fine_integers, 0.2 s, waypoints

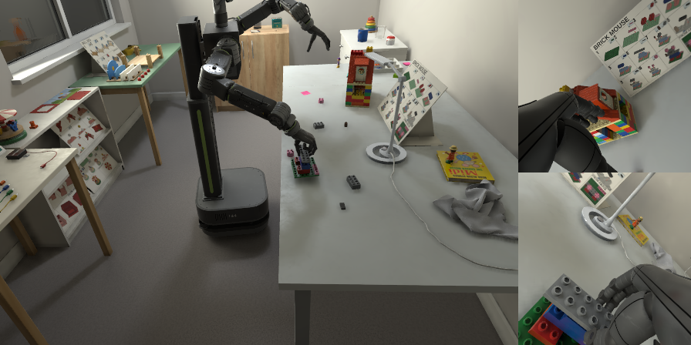R 339 -653 836, 0 0 -100, 100 -6 0, 24, tips 13 17 105, 20 53 106, 5 54 105, -8 34 49, -18 34 45. L 516 -58 1071, 0 0 -100, -100 0 0, 81, tips 13 10 103, 18 -89 104, 3 -90 105, -11 -90 102, -24 -88 86. Base. Camera 104 -1810 1527, 4 84 -55, 99 -8 -6
33865,-65321,83570,22810,21585,4,2417,1267,1655,10479,1972,5310,10595,502,5356,10495,-794,3353,4947,-1796,3365,4502,51626,-5824,107059,22227,-22201,-54,8060,1263,1033,10330,1774,-8904,10425,333,-8953,10525,-1054,-9011,10210,-2366,-8787,8574,0,0,0

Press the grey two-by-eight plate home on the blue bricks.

33872,-65376,83543,22805,21587,9,967,1681,5451,8954,1652,3108,9663,427,3635,9664,-795,3351,4835,-1787,3439,4375,51593,-5811,107069,22221,-22198,-37,8060,1263,1033,10330,1774,-8904,10425,333,-8953,10525,-1054,-9011,10210,-2366,-8787,8574,-1,17,-1
